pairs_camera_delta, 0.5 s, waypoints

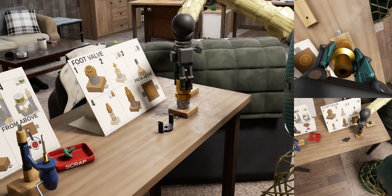R 144 -59 1366, 4 93 37, 22 35 -91, 55. Base. Camera 1382, -3 -93 -37

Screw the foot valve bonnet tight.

position x=+0 y=+0 z=+0 rotation rx=+1.5 ry=+42.1 rz=+16.7 grip=-10 | base forward=+0 left=+0 turn_left=+0.0
